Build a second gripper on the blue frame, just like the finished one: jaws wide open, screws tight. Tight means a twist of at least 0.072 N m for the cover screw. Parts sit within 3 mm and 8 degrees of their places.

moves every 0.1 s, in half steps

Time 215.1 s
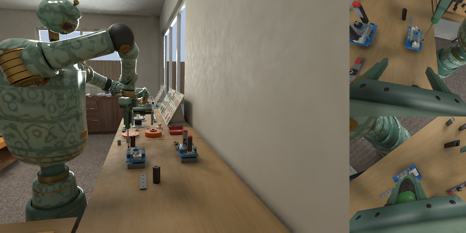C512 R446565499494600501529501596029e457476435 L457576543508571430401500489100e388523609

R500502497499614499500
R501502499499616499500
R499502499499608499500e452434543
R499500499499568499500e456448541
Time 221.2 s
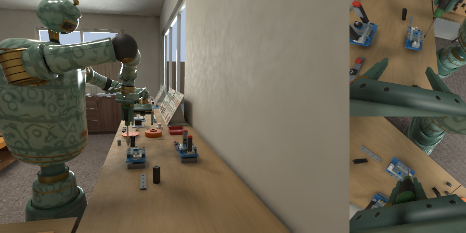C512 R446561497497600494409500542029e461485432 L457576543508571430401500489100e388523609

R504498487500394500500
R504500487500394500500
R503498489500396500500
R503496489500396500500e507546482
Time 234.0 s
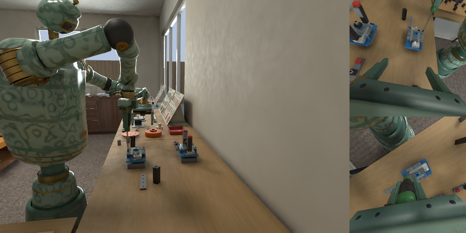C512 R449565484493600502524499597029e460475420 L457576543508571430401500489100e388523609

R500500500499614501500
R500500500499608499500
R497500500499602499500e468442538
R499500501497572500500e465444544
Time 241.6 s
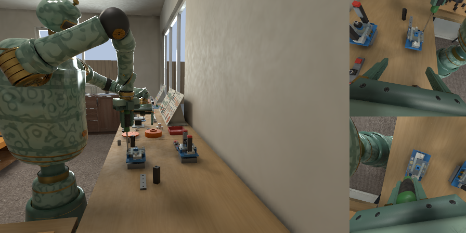C512 R448565484496600506582500558029e456467422 L457576543508571430401500489100e388523609

R500500500499546499500
R500500500497514497500
hold
hold
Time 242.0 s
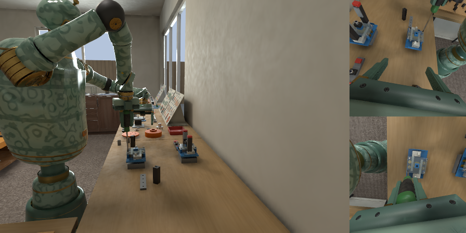C512 R448565484497600506589499547029e452460428 L457576543508571430401500489100e387523609

R501492496500472500500
R499486496499442501500
R500486497499412501500
R500490500500392500500
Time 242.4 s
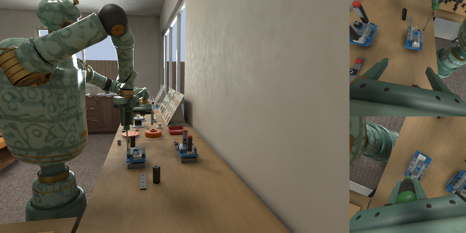C512 R449563484494600504556500583029e455464423 L457576543508571430401500489100e388523609

R500494500500384500500
R500496500500382500500
R500498500500380500500
R501500499500380500500
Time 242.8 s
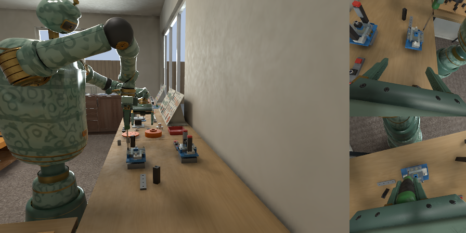C512 R449562484493600498472500596029e460475420 L457576543508571430401500489100e387523609

R501500499500382500500
R499500499500382500500
R499500499499382499500
R500500500499382499500
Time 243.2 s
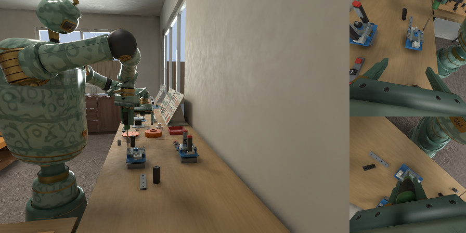C512 R449562484498600493408500540029e462483419 L457576543508571430401500489100e388523609

R500500500500380500500
R500500500500380500500
R500500500500382500500
R499498501500382500500
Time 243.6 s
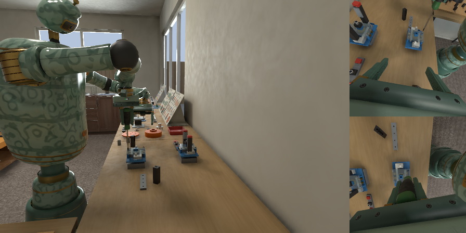C512 R449562484503600494411500454029e463491419 L457576543508571430401500489100e388523609

R499498501500382500500e504546487
R499500501499380499500
R500500500499380499500
R499500501500382500500
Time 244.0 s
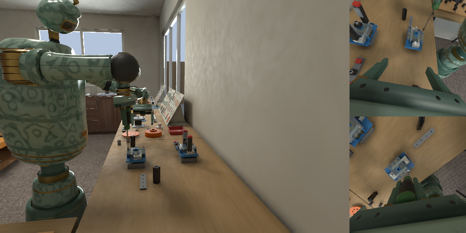C512 R449562484507600498479500402029e464501416 L457576543508571430401500489100e388523609

R497500500499382501500e498558482
R499500499500382500500
R500500500500382500500
R499500501500380500500
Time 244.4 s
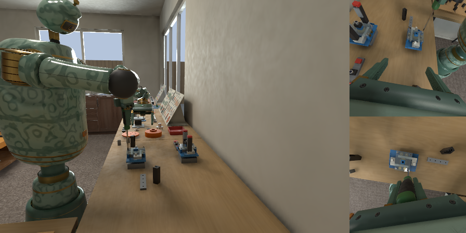C512 R449562484506600504562499422029e463512412 L457576543508571430401500489100e388523609

R497500500500380500500
R499500499500382500500e486554492
R499498499500382500500
R497500500500380500500
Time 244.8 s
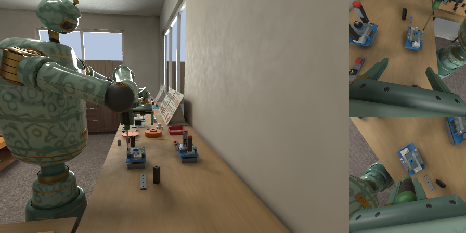C512 R449562484501600507600500498029e461523411 L457576543508571430401500489100e387523609

R497502500500380500500e486546509
R497502500500390500500
R497502500500430500500
hold
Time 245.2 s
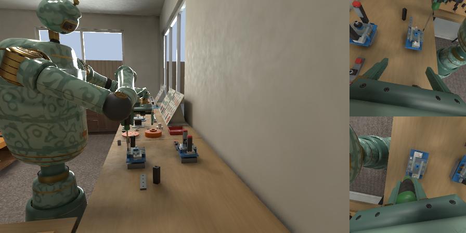C512 R449563484496600506581500558029e458530412 L457576543508571430401500489100e388523609

hold
R500498500500500500500
hold
hold
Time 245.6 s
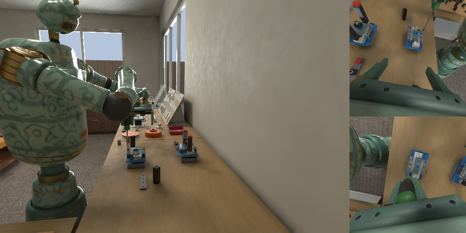C512 R449563484496600506581500559029e458530413 L457576543508571430401500489100e388523609

R499510501
R499518501501510501500
R500512500501550501500
R501502499501590499500e507480490
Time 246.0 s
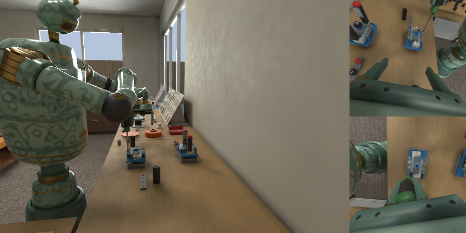C512 R449565484497600508593500537029e458531412 L457576543508571430401500489100e388523609

R500500500501610499500
R500500500500616500500
R501500501499616501500e514456503
R501500501499616501500
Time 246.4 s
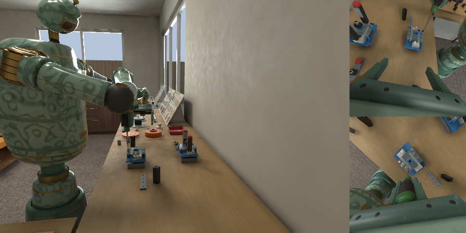C512 R449565484503600507589500455029e460523411 L457576543508571430401500489100e388523609

R500500500500616500500
R500500497500614500500e511454511
R501500499500614500500
R501500499500616500500
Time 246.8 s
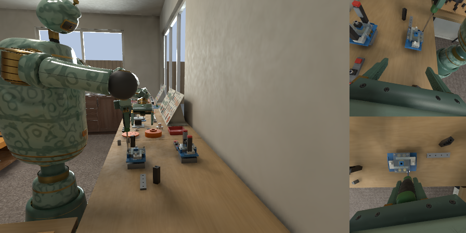C512 R449565484508600502525500403029e463513413 L457576543508571430401500489100e388523609

R501500499500616500500e507452518
R500500497500616500500
R499500499499616499500
R499502499499616501500
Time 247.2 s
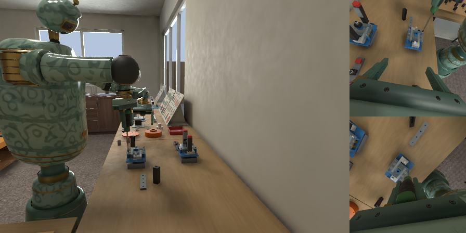C512 R449565484506600496443500418029e464502417 L457576543508571430401500489100e388523609

R499502499500614500500e499462516
R501500499500614500500
R501500499500614500500
R499500499500616500500
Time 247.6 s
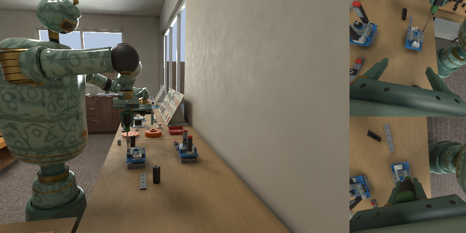C512 R449565484500600493401500489029e464494419 L457576543508571430401500489100e388523609

R499500499499616499500e496466507
R499502499500616500500
R500502497500614500500
R501500499500614500500
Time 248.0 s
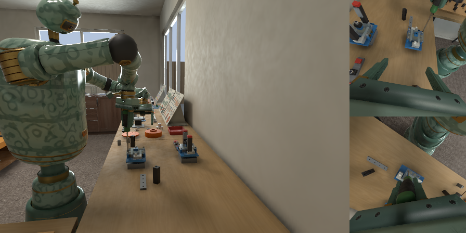C512 R449565484495600495420499560029e463486419 L457576543508571430401500489100e388523609

R501500499499616501500
R500500500499616501500
R499500499499614499500
R497502500499614499500
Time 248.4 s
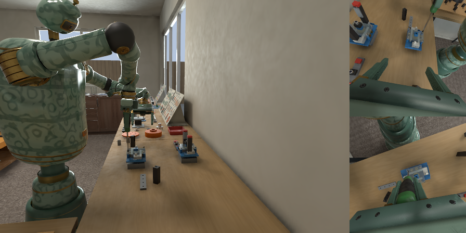C512 R449565484492600501503499600029e461478419 L457576543508571430401500489100e388523609

R499502501499616499500
R500502500499614501500e486464511
R500502500500606500500
R499502501500598500500e469442537
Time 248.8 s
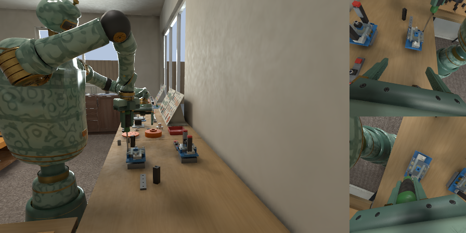C512 R448565484494600506569499573029e457469421 L457576543508571430401500489100e388523609

R500502500499572499500e459434553
R501502501499534499500
hold
hold
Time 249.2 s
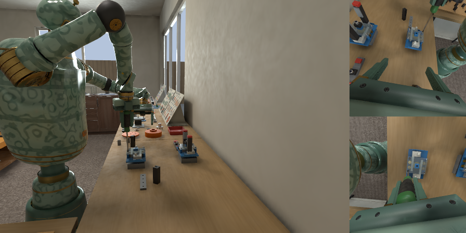C512 R449565484496600507589500546029e452461427 L457576543508571430401500489100e387523609

R500500497500494500500
R499496499499472499500
R497490497499444499500
R499486496500422500500
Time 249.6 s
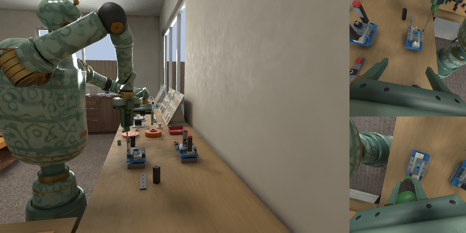C512 R449564484495600506573499569029e454463425 L457576543508571430401500489100e388523609

R500488497500408500500
R500494500500402500500
R499498501500402500500
R499500501500402500500
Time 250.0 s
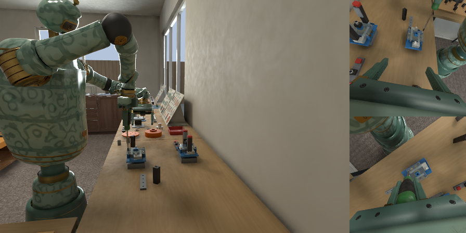C512 R449563484492600501509499600029e458471420 L457576543508571430401500489100e388523609

R499500499499402499500
R500500500499402499500
R500502500500408500500
R500502500500442500500
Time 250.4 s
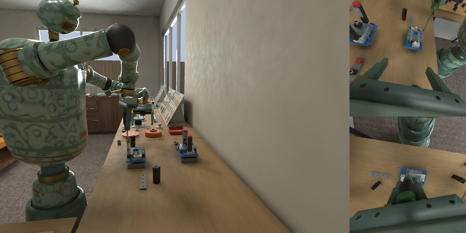C512 R449563484493600496444499583029e461479420 L457576543508571430401500489100e388523609

R500500500500478500500
hold
hold
R499508501500502500500
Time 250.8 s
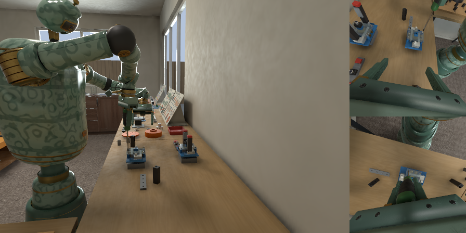C512 R449563484494600496441500581029e461480420 L457576543508571430401500489100e388523609

R500514503499508501500
R500510503499528501500
R499500501500544500500
R500498500501534499500
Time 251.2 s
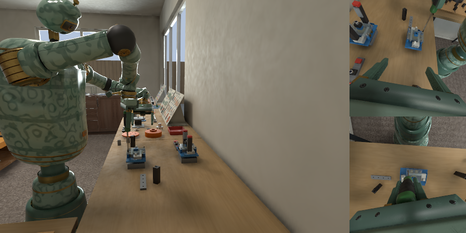C512 R449565484492600496457500590029e461479421 L457576543508571430401500489100e388523609

hold
hold
hold
R499498499501536499500
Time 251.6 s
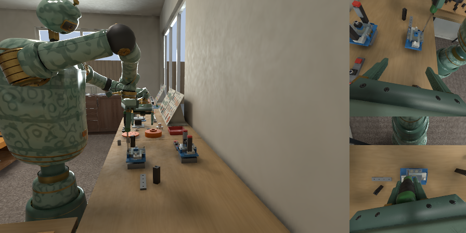C512 R449565484492600497465500593029e461479421 L457576543508571430401500489100e388523609

R497498500501574499500
R499500501500588500500
R499500501500588500500
R500500500500588500500
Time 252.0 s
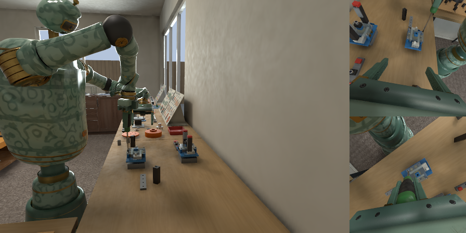C512 R449565484492600503527499596029e459473421 L457576543508571430401500489100e388523609

R500500500500588500500
R500500500500590500500
R500500500500586500500
R500500500500556500500
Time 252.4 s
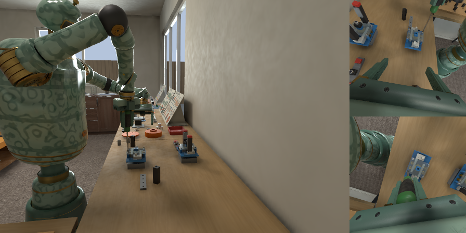C512 R449565484495600507577500564029e455465424 L457576543508571430401500489100e388523609

hold
hold
hold
R500498500500490500500
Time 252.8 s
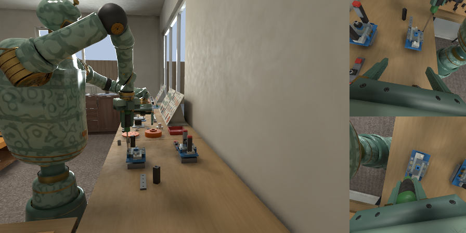C512 R449565484495600507578500562029e454464425 L457576543508571430401500489100e388523609

R500496500499478499500
R500486500500482500500
R499478499500490500500
R500480500500474500500
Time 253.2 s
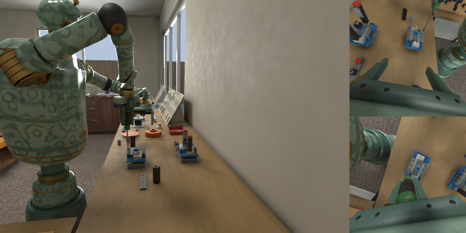C512 R449562484495600506570500571029e454464423 L457576543508571430401500489100e388523609

R500486503500448500500
R504490504500422500500
R507490507500404500500
R510492507500396500500
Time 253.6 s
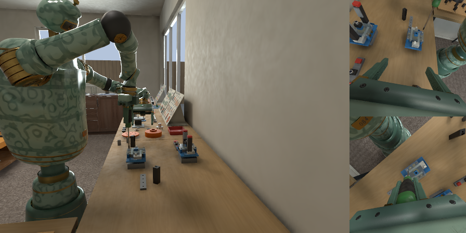C512 R450560486492600502516500599029e458470421 L457576543508571430401500489100e388523609

R511494508500392500500
R510496510500392500500
R510498510499392499500
R511498511499392499500
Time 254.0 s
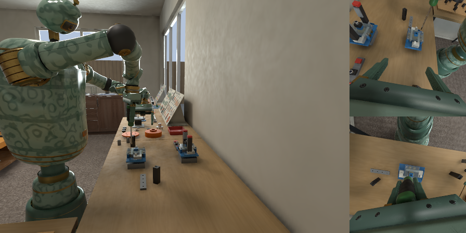C512 R452559488493600495440500580029e461479422 L457576543508571430401500489100e388523609

R511498514500390500500
R513498513500390500500
R514498511501392499500
R514500514501392499500
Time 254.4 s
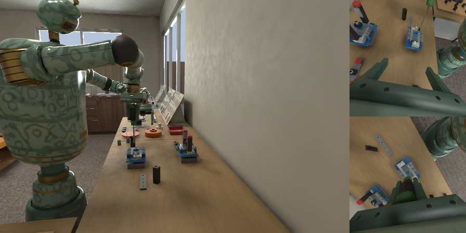C512 R455559491499600492401500512029e462487424 L457576543508571430401500489100e388523609

R514500514500392500500
R514500514499392499500
R513498513500392500500e503548506
R513498513500392500500
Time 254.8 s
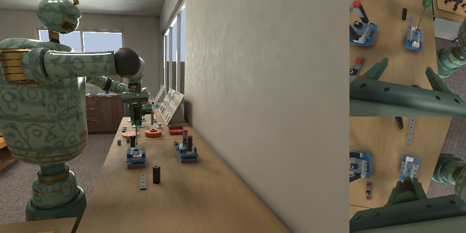C512 R458559494504600493422499437029e463496426 L457576543508571430401500489100e388523609

R514500514501392499500
R513500515501390499500
R511498514500390500500
R510500515500392500500
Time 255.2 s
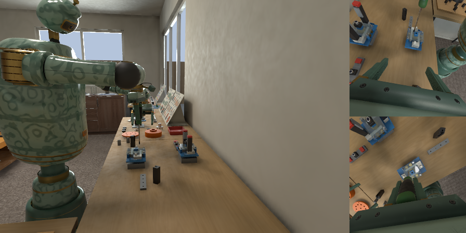C512 R461559497508600499492500400029e463506425 L457576543508571430401500489100e388523609

R510502515500392500500e493558501
R510502515501392499500
R509502514501392499500
R509504514500396500500
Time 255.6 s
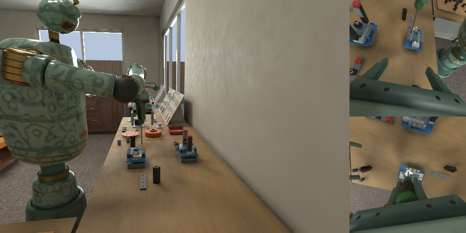C512 R463560500506600505566500425029e461517426 L457576543508571430401500489100e388523609

R509506511500402500500e486548511
R506508508500418500500
R501506504501438499500
R499502501501466499500
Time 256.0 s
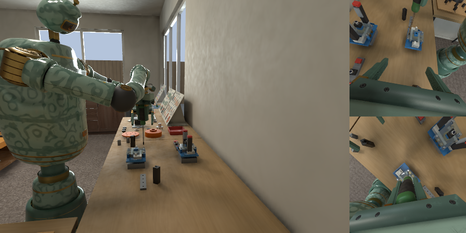C512 R465561502503600508595500470029e459526428 L457576543508571430401500489100e388523609

hold
hold
R500500500500500500500
hold
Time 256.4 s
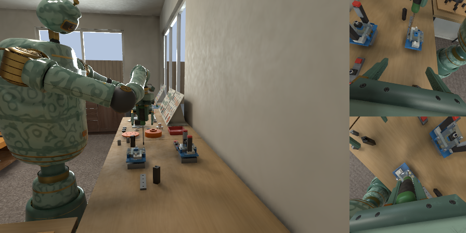C512 R465561502503600508596500472029e459526428 L457576543508571430401500489100e388523609

hold
R500504500
R501512501
R501518501501504499500
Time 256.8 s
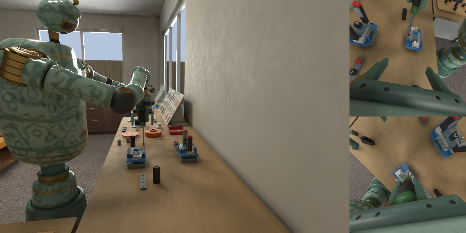C512 R465563502503600508596500471029e458528428 L457576543508571430401500489100e388523609

R500516500501514499500
R499508499500554500500
R501500499500594500500e510472501
R501502499500614500500
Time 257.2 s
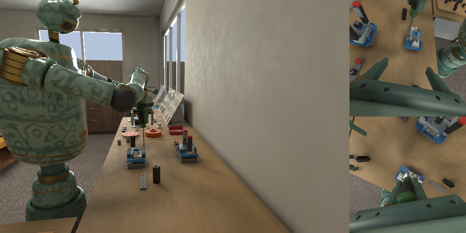C512 R465565502506600506572500430029e459526428 L457576543508571430401500489100e388523609

R501502499500618500500
R500502497500618500500
R500502497500618500500e507458513
R500502497500618500500
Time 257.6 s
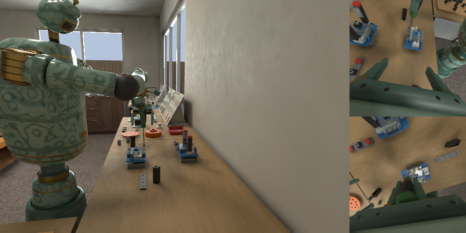C512 R465565502509600499492500400029e461516430 L457576543508571430401500489100e388523609

R499502499500618500500
R499502499500618500500
R497502497500618500500
R499502496500618500500
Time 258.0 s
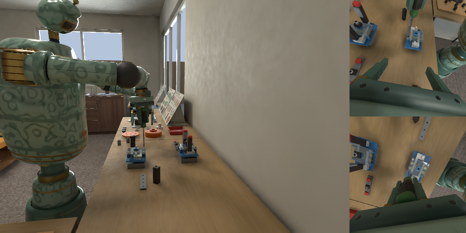C512 R465565502506600493425500434029e462506433 L457576543508571430401500489100e388523609

R499502496500618500500e500470508
R497502497500618500500
R497502497500618500500
R499502499500618500500
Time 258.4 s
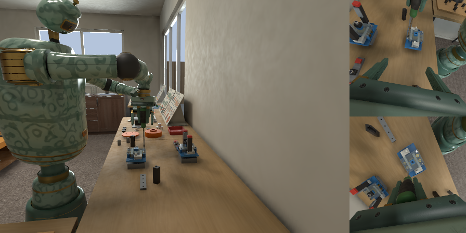C512 R465565501499600492401500515029e462499434 L457576543508571430401500489100e388523609

R497502500500618500500
R497502500500618500500
R497502500500618500500
R497502500500618500500
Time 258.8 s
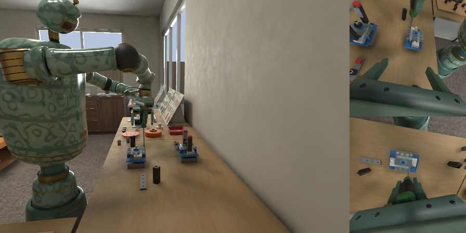C512 R465565501492600497458500591029e461492434 L457576543508571430401500489100e388523609

R499502501500618500500
R499502501500618500500
R499502501500618500500
R499502501500618500500
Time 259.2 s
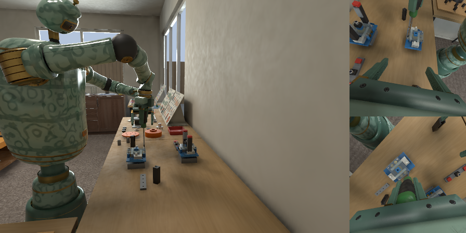C512 R465565502492600504543500590029e460484433 L457576543508571430401500489100e388523609

R499502501500616500500
R500502500500614500500
R497502500500608500500e469436531
R499502499500570500500e471448536
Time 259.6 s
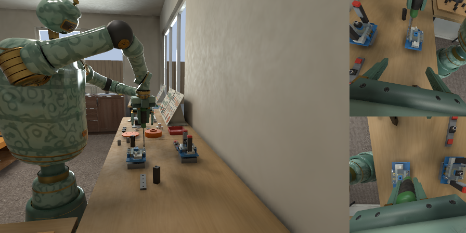C512 R465565502498600509595499532029e456473436 L457576543508571430401500489100e388523609

R499502499497528500500
hold
hold
R499494499500470500500
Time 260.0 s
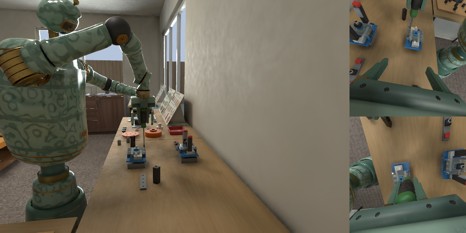C512 R465565502498600509596500528029e454469438 L457576543508571430401500489100e388523609

R496488499500440500500
R499486499500412500500
R499488499500392500500
R500494497500382500500
